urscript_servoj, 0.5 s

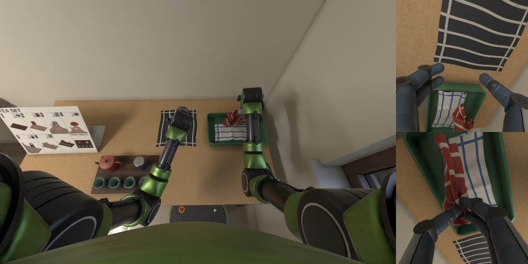R joints -1 15 99 -10 -73 -166, 623 -230 940, 3 -1 -100, -97 24 -3, 0, tips 0 -6 146, 12 4 147, -12 4 147. L joints -23 2 111 -24 -68 -146, 545 80 925, 19 -3 -98, 97 18 18, 55, tips 0 36 146, 12 -36 146, -12 -36 147. Torso joints 667. Base. Camera 99 1 1655, 48 1 -88, 2 -100 0
servoj([-0.0202, 0.2691, 1.7195, -0.1803, -1.2769, -2.8930]) # right
rq_move(255) # right
set_thumb([0.000, -0.006, 0.146]) # right
set_index([0.012, 0.004, 0.147]) # right
set_middle([-0.012, 0.004, 0.147]) # right
servoj([-0.3947, 0.0346, 1.9317, -0.4229, -1.1828, -2.5453]) # left
rq_move(144) # left
set_thumb([0.000, 0.036, 0.146]) # left
set_index([0.012, -0.036, 0.146]) # left
set_middle([-0.012, -0.036, 0.147]) # left
set_torso([0.667])
set_base([0.000, 0.000, 0.0000])

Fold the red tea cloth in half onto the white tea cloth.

servoj([-0.0355, 0.3517, 1.8294, -0.1924, -1.4667, -2.8755]) # right
rq_move(254) # right
set_thumb([0.000, 0.026, 0.124]) # right
set_index([0.012, -0.020, 0.132]) # right
set_middle([-0.012, -0.020, 0.133]) # right
servoj([-0.4483, -0.1306, 2.0411, -0.6267, -0.9638, -2.2156]) # left
rq_move(149) # left
set_thumb([0.000, 0.035, 0.146]) # left
set_index([0.012, -0.035, 0.146]) # left
set_middle([-0.012, -0.035, 0.147]) # left
set_base([0.000, 0.000, 0.0003])
